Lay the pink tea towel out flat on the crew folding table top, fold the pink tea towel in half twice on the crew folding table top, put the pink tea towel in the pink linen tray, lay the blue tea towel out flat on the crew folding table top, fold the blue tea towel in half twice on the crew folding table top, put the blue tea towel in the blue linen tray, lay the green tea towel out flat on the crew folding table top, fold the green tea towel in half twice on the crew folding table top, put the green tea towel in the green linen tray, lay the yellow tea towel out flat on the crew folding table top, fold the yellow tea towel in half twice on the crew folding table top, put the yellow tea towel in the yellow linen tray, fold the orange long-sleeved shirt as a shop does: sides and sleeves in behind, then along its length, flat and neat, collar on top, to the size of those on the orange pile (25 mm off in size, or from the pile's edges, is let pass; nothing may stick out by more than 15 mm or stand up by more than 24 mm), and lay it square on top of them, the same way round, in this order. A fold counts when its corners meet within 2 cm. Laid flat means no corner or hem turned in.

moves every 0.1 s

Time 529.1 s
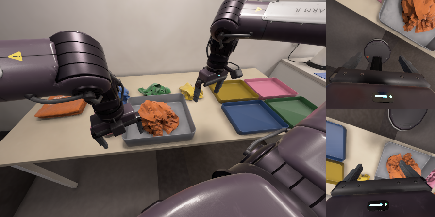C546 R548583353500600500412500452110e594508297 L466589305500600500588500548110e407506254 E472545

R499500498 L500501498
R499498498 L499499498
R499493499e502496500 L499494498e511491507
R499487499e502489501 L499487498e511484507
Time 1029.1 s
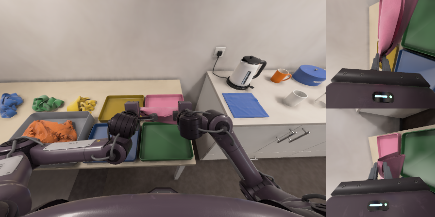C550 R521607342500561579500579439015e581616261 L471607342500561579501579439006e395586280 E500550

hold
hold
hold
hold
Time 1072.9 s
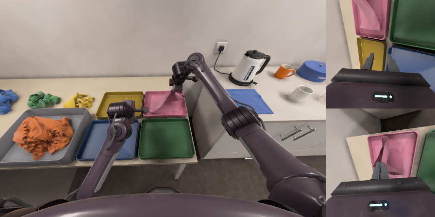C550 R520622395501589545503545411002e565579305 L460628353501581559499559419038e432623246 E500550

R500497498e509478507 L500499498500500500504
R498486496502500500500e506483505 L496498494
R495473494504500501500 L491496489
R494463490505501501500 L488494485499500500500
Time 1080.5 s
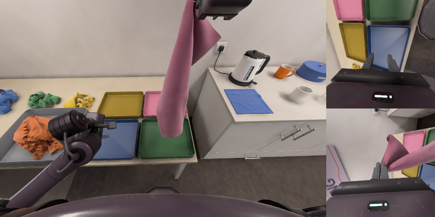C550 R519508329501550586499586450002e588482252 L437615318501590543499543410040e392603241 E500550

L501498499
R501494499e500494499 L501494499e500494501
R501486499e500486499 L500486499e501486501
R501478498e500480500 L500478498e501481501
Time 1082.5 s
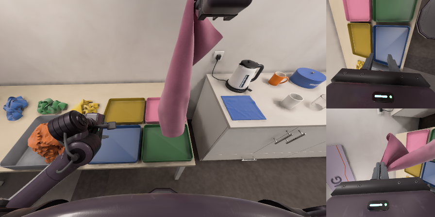C550 R519508329501550586499586450002e586482250 L437615317500590543499543410040e389603240 E500550

B487533500
B484541501
B482546501
B480551501
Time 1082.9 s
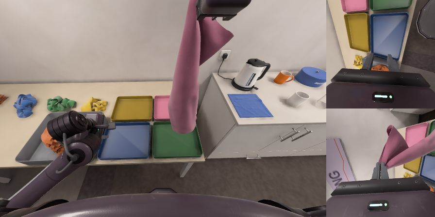C550 R518508329501550587499587450002e587482251 L437615317500590543499543410040e392603241 E500550

B479555500
B478558500
B477558500
B477558501
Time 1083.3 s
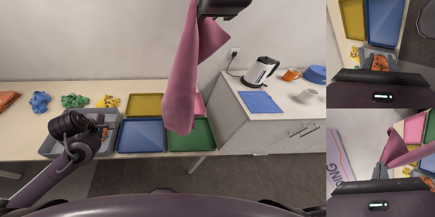C550 R519508329501550586499586450002e588482251 L437615317500590543499543410040e392603241 E500550

B478556501
B480553501
B482547500
B484541500
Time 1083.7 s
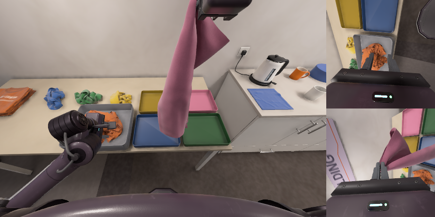C550 R519508329501550587499587450002e589482252 L438615318501590543499543410040e393603242 E500550

B486534500
B489527501
B493518500
B497509500
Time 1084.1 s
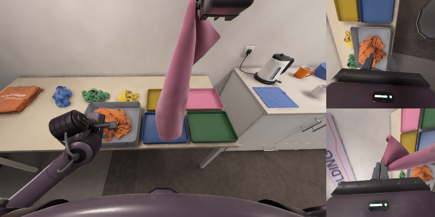C550 R519508330501550587499587450002e590482252 L438615318501590543499543410040e393603242 E500550

B499504500
B500504500
B501508500
B501512500
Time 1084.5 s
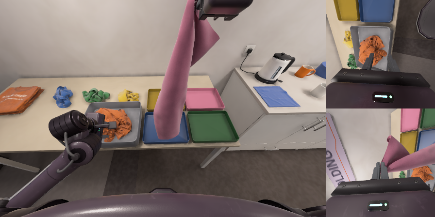C550 R519508330501550586498586450002e587482251 L437615318500590543499543410040e391603241 E500550

B501517500
B502522500
L498500499 B503526500
B503529499
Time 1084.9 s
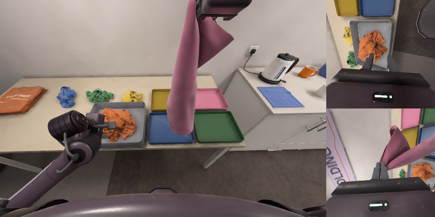C550 R519508329501550587499587450002e588482252 L437615318500590543499543410040e392603242 E500550

B503532499
B503536500
B503539500
B503542499
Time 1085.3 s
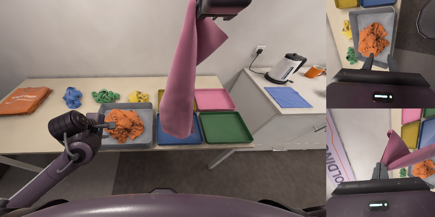C550 R519508329501550586499586450002e587482251 L437615318500590543499543410040e391603241 E500550

B504546499
B504549500
B505552499
B505555500
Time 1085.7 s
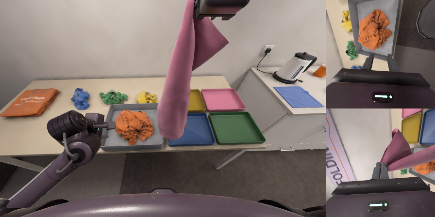C550 R517508329501550586498586450002e581482251 L435615318500590543498543410040e387603241 E500550

B505556500
B504559500
B505560499
B505560499
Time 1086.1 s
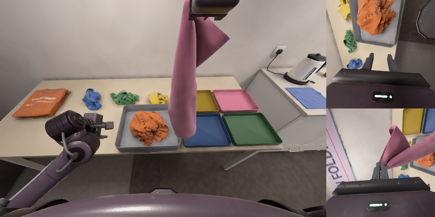C550 R516508329501550586499587450002e583481252 L435615318501590543499543410040e390604241 E500550

B506560499
B506562499
B506563499
B505564500
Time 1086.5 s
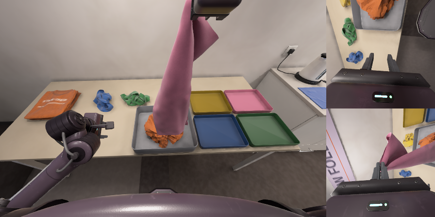C550 R516508330501550586499586450002e578481252 L435615318500590543499543410040e385604241 E500550

B505565500
B506566498
B505566499
B505564498
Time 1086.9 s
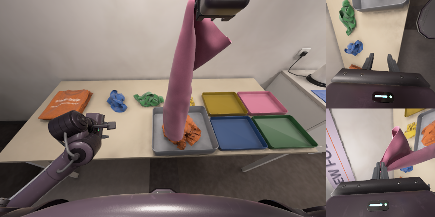C550 R518508329501550587499587450002e586483251 L437615318500590543499543410040e391604241 E500550

B505563500
B505560500
B505559500
B505556500
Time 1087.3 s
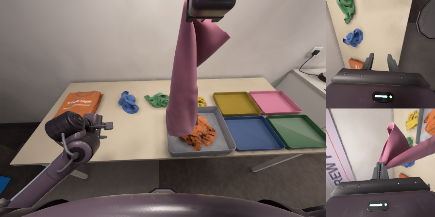C550 R515509329501550586499586450002e582481252 L434616318501590543499543410040e391605240 E500550

B505553499
B505551499
B505549499
B504547499
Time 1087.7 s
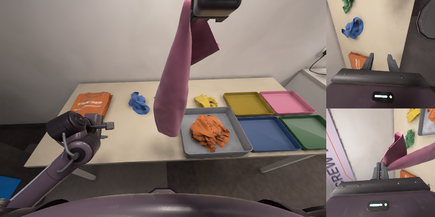C550 R516509329501550586498586450002e578482252 L434615318500590543499543410040e385604241 E500550

B504544500
B504542500
B503538500
B503536498
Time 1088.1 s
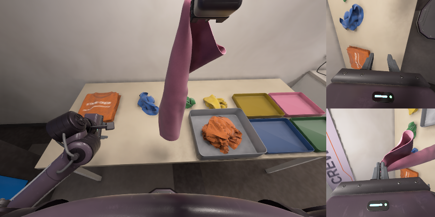C550 R517509329501550586499586450002e586482250 L436616317501591542499542409040e393604239 E500550

B502533500
B502527500
B502522500
B502518500
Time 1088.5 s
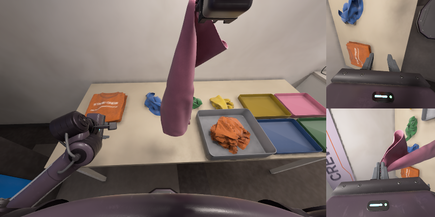C550 R519509329501550587499587450002e589484252 L438616318501590543499543410040e393605242 E500550

B501514500
B501510500
B501507500
hold
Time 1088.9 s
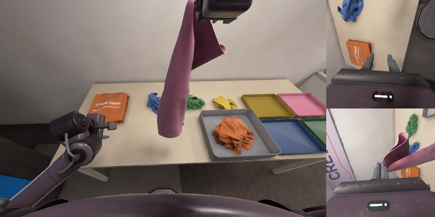C550 R519509329501550586499586450002e589483251 L438616318501590543499543410040e393604241 E500550

hold
hold
hold
hold
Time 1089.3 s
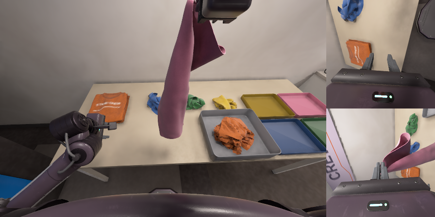C550 R519509329501550586499586450002e588483251 L437616318500590543499543410040e392605241 E500550

hold
hold
hold
hold
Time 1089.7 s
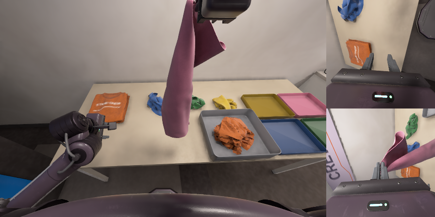C550 R519509329501550586499587450002e588483251 L437616318501590543499543410040e393605241 E500550

hold
hold
hold
hold
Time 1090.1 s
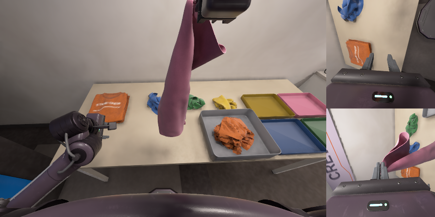C550 R519509329501550586499586450002e588483251 L437616318501590543499543410040e392604241 E500550

hold
hold
hold
hold
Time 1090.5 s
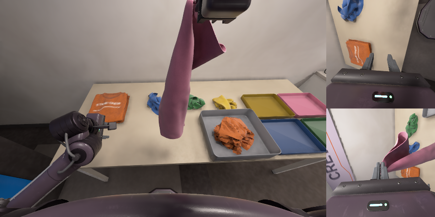C550 R519509329501550586499586450002e588483251 L437616318501590543499543410040e392604241 E500550

hold
hold
hold
hold
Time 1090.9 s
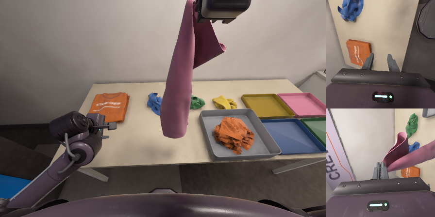C550 R519509329501550586499586450002e588483251 L437616318501590543499543410040e392604241 E500550

hold
hold
hold
hold
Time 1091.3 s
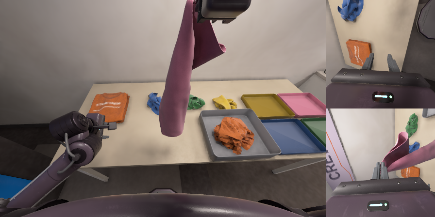C550 R519509329501550586499586450002e588483251 L437616318501590543499543410040e392604241 E500550

hold
hold
hold
hold
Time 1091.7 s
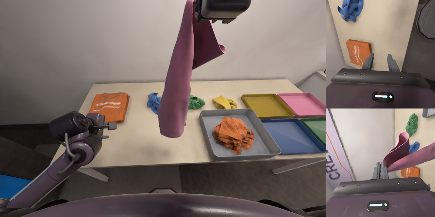C550 R519509329501550586499586450002e588483251 L437616318501590543499543410040e392604241 E500550

hold
hold
hold
hold
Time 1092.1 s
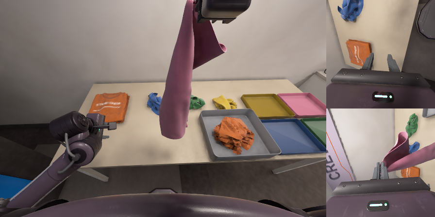C550 R519509329501550586499586450002e588483251 L437616318501590543499543410040e392604241 E500550

hold
hold
hold
hold
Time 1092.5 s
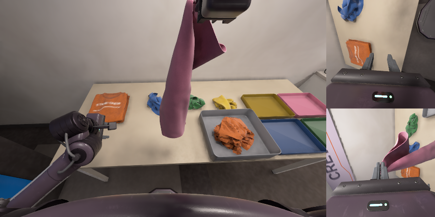C550 R519509329501550586499586450002e588483251 L437616318501590543499543410040e392604241 E500550

hold
hold
hold
hold
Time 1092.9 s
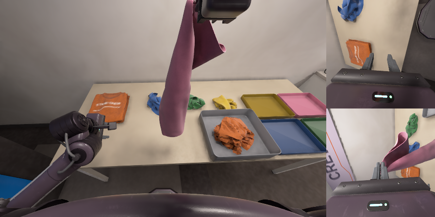C550 R519509329501550586499586450002e588483251 L437616318501590543499543410040e392604241 E500550

hold
hold
hold
hold
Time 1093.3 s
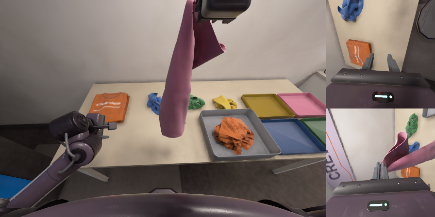C550 R519509329501550586499586450002e588483251 L437616318501590543499543410040e392604241 E500550

hold
hold
hold
hold
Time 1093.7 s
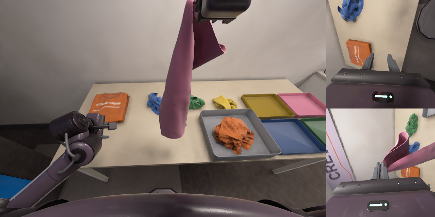C550 R519509329501550586499586450002e588483251 L437616318501590543499543410040e392604241 E500550

hold
hold
hold
L499500501501499501500
L496499505503497503500
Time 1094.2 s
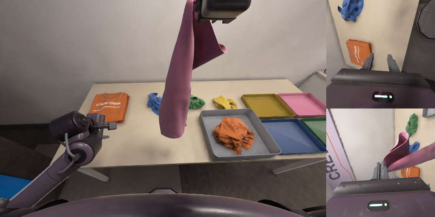C550 R519509329501550586499586450002e588483251 L437616318500590543499543410040e392604241 E500550

L493497510505496504500
L491495515507495505500
L489493520510493507500
L488489524513492508500
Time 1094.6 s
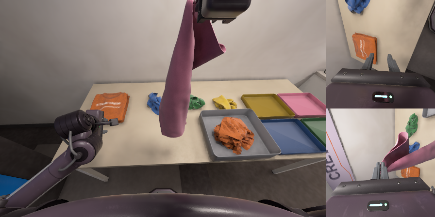C550 R519509329501550586499587450002e588483251 L434614324491586550502550414040e390602243 E500550

L489485527516492507500
L491482530518493507500e492490508
L494478534521494506500e492488508
L499474535524496504500e490485509
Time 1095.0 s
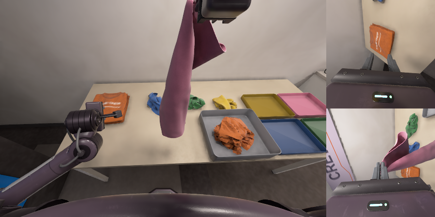C550 R519509329501550586499587450002e588483251 L429606339474567570505573432040e386597247 E500550

L506472535526500502500e489484509
L514472534527504500500e490484508
L522474532527508497500e490483507
L530478527525512493500e490482505
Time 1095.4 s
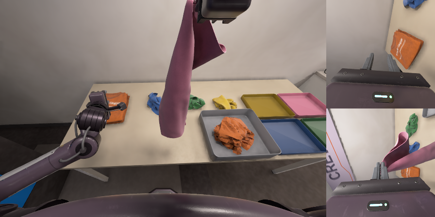C550 R519509329501550586499586450002e588483251 L432595352475539589503592461040e381588250 E500550

L537484520521517490500e490480503
L541492513516521488500e489477501
L542502506511524486500e488475500
L541511499504526484500e488473500
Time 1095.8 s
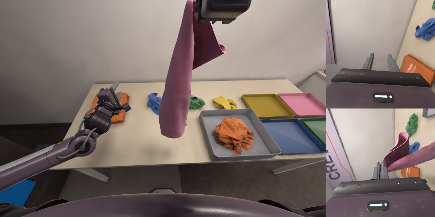C550 R519509329501550586499587450002e588483251 L447589361504513599512598486040e377580251 E500550

L538519491498527482500e489473498
L532526484491526482500e491474496
L525532478485525482500e492475495
L518535473481523483500e493476494
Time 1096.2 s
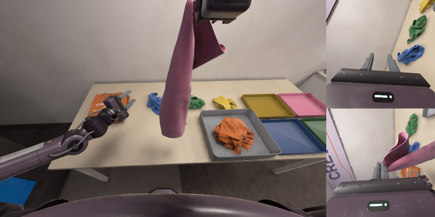C550 R519509329501550586499586450002e588483251 L462598357543513589530591472040e373570250 E500550

L511535468477521484500e494477493
L504534465474518484500e494479493
L498531464472514486500e495482492
L494526465471511488500e496484491
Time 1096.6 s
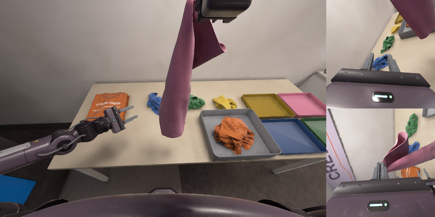C550 R519508329501550586499586450002e588483251 L465614342573528563537561430040e371561247 E500550

L492522466472509489500e498485492
L490519468474507490500
L490515471477505492500
L491511475480503493500
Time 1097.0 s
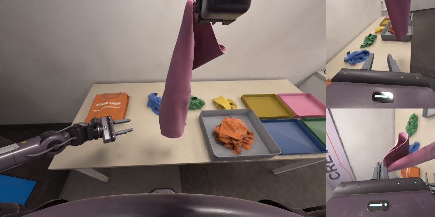C550 R519509329501550586499586450002e589483251 L460623329583536542536523409040e370556243 E500550

L493507480483502495500
L494505485487502496500
L496503490492501498500
L499502494496501499500
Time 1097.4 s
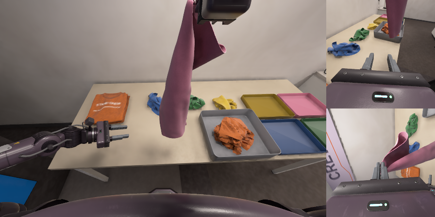C550 R519509329501550586499586450002e589483251 L457625322586538532535502406040e370554241 E500550

hold
hold
hold
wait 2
L502501499
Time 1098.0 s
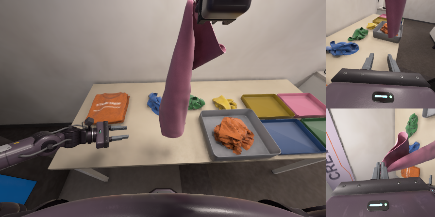C550 R519509329501550586499586450002e589483251 L457625322587538531534500406040e370554242 E500550

L503502499
hold
hold
hold
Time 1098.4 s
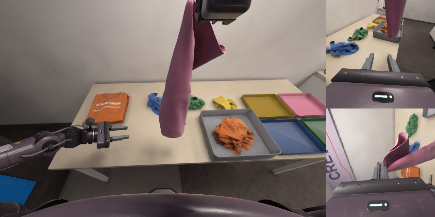C550 R519509329501550586499586450002e589483251 L458626322587538531534500406040e370554242 E500550

hold
hold
hold
R507506508
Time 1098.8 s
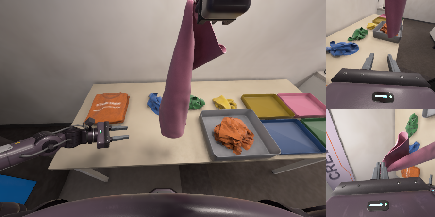C550 R519509329501550586499586450002e589483251 L458626322587538531534500406040e370554242 E500550

R513510518
R517512523
R517512523
R516513522
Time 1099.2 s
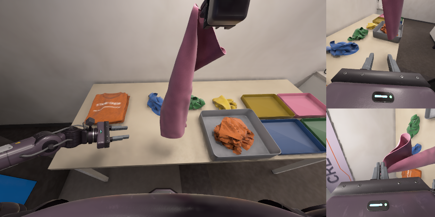C550 R525514339501551586499586450002e593487256 L458626322587538531534500406040e370554242 E500550

R513519520e508508509
R508556512e508510515
R503587503e504512524
R501565499
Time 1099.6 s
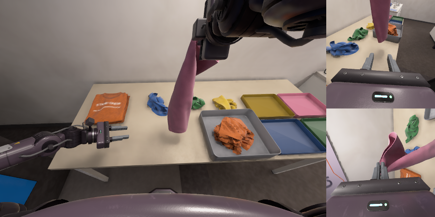C550 R528531345501550587499587450002e596491264 L457626322587538531534501406040e370554242 E500550

R501515498 L501501500
R502454496
R503414494e499489474
R503435493
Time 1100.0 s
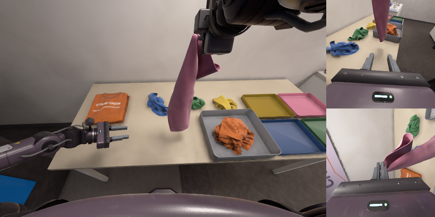C550 R528522344501550586499586450002e596490259 L457626321587538531534500406040e370554241 E500550

R501485496
R501547501
R502586503e502510522
R502566501
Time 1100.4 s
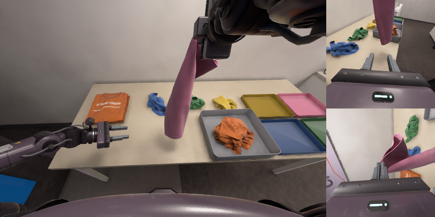C550 R528536345502550587499587450002e597492263 L458626322587538531534500406040e370554242 E500550

R501515497
R500455494
R500417493e497489477
R501437494e495490482
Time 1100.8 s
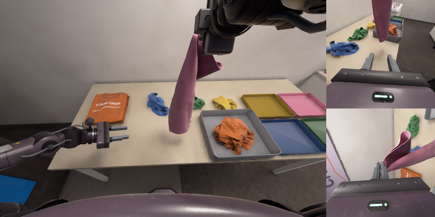C550 R528522343501550586499586450002e596490259 L457626321587538531534501406040e369554241 E500550

R501479497
R502500502
hold
hold
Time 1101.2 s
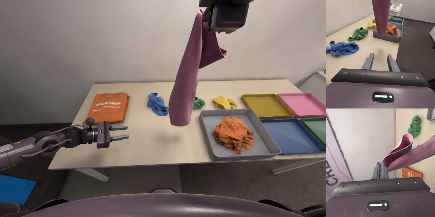C550 R528517344501550586499586450002e596489257 L458626322587538531534500406040e370554242 E500550

hold
hold
hold
hold
